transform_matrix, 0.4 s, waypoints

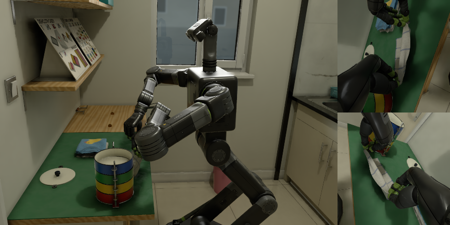R 348 -99 105, 0 10 -99, 67 74 7, 0, tips 15 39 123, 19 52 125, 5 46 125, -12 47 122, -28 49 109. L 317 64 100, 0 30 -95, -83 54 16, 0, tips 14 -39 125, 21 -51 126, 3 -47 125, -13 -47 121, -28 -49 110. Base. Camera 371 1274 700, -13 -94 -31, -99 13 3
right matrix: -0.745 0.667 -0.004 0.348 0.664 0.741 0.103 -0.099 0.072 0.075 -0.995 0.105; gripper: 0.000; thumb: 0.015 0.039 0.123; index: 0.019 0.052 0.125; middle: 0.005 0.046 0.125; ring: -0.012 0.047 0.122; little: -0.028 0.049 0.109
left matrix: -0.562 -0.827 0.003 0.317 -0.790 0.537 0.297 0.064 -0.247 0.165 -0.955 0.100; gripper: 0.000; thumb: 0.014 -0.039 0.125; index: 0.021 -0.051 0.126; middle: 0.003 -0.047 0.125; ring: -0.013 -0.047 0.121; little: -0.028 -0.049 0.110
base: 0.000 0.000 0.000

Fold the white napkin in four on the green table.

right matrix: -0.743 0.669 -0.002 0.344 0.666 0.740 0.094 -0.100 0.065 0.068 -0.996 0.091; thumb: 0.018 0.061 0.114; index: 0.020 0.039 0.119; middle: 0.005 0.040 0.121; little: -0.028 0.050 0.110
left matrix: -0.564 -0.826 0.001 0.306 -0.789 0.539 0.295 0.065 -0.244 0.166 -0.955 0.082; thumb: 0.019 -0.070 0.110; index: 0.019 -0.032 0.117; middle: 0.005 -0.040 0.121; ring: -0.012 -0.047 0.122
